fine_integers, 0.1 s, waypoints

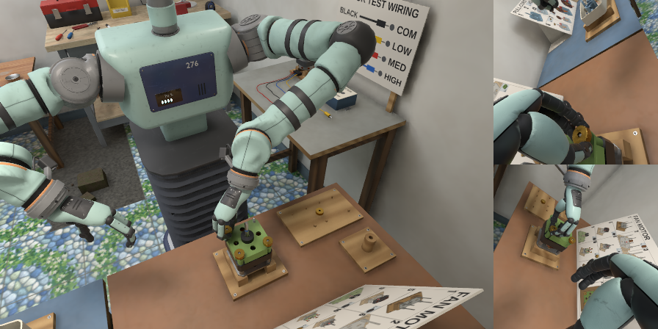R 423 -253 212, 0 0 -100, 51 86 0, 65, tips 12 1 104, 20 78 105, 5 79 105. L 442 -32 121, -1 1 -100, -55 84 1, 8, tips 12 -30 103, 21 -52 105, 5 -50 104. Base. Camera 833 -146 664, -69 30 -66, 43 90 -5
42301,-25298,21166,-8219,-30305,-8,6467,1221,112,10390,2017,7827,10535,502,7852,10492,44184,-3155,12079,8952,-30083,-179,768,1243,-3041,10280,2092,-5173,10522,519,-4966,10401,0,0,0

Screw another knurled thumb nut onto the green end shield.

42269,-25370,21188,-8312,-30332,-22,6562,1223,95,10387,2021,7880,10528,504,7836,10491,44338,-3259,12271,2472,-31379,25,25,1252,-3450,10114,1880,-4548,10327,553,-4604,10242,-6,-6,5
